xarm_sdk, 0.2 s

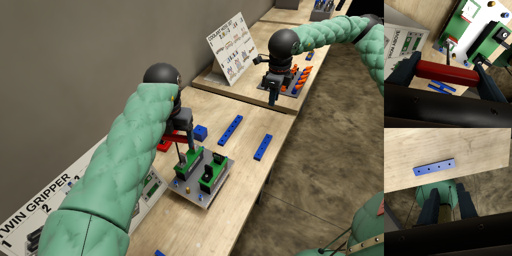R 524 -271 219, -1 1 -100, -1 -100 -1, 28. L 701 92 258, 1 0 -100, -95 -31 -1, 83. Base. Camera 376 408 738, 45 -56 -70, -83 -54 -11
right.set_servo_cartesian([523.8, -270.6, 218.8, -179.5, 0.6, -0.8])
right.set_gripper_position(215)
left.set_servo_cartesian([700.6, 92.2, 257.6, -179.5, 0.1, -72.2])
left.set_gripper_position(642)
base.move(0.0, 0.0, 0.0)

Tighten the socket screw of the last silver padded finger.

right.set_servo_cartesian([523.7, -270.7, 218.7, -179.6, 0.6, -0.8])
left.set_servo_cartesian([699.6, 91.5, 257.2, -179.6, 0.2, -86.2])
left.set_gripper_position(465)
base.move(0.0, -0.1, 0.0)
